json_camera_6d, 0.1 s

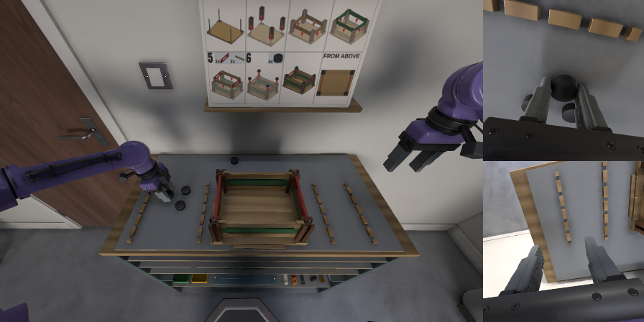R 423 11 456, 0 69 72, -100 -1 0, 59. L -274 123 655, 17 68 71, 1 -72 69, 35. Base. Camera 591, 0 -69 -72
{"right": {"position": [0.423, 0.011, 0.456], "rotation": [-0.008, 0.722, -0.692, -1.000, -0.007, 0.004], "gripper": 0.059}, "left": {"position": [-0.274, 0.123, 0.655], "rotation": [-0.985, 0.117, 0.129, 0.005, -0.723, 0.691], "gripper": 0.035}, "base": [0.000, 0.000, 0.000]}

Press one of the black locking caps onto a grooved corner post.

{"right": {"position": [0.423, 0.011, 0.456], "rotation": [-0.008, 0.722, -0.691, -1.000, -0.007, 0.004], "gripper": 0.059}, "left": {"position": [-0.271, 0.102, 0.632], "rotation": [-0.985, 0.116, 0.129, 0.006, -0.723, 0.691], "gripper": 0.000}, "base": [0.000, 0.000, 0.000]}
